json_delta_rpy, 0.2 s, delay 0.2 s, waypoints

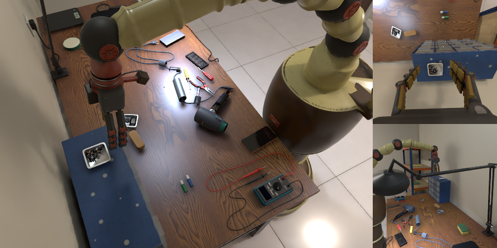R 841 -9 408, 16 0 -99, 0 100 0, 86. Camera 847 437 1020, -26 -50 -82, -90 44 1

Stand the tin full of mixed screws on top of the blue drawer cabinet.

{"arm": {"position": {"x": -15.1, "y": 0.1, "z": 3.2}, "rotation": {"roll": 0.1, "pitch": 0.5, "yaw": 0.0}}}
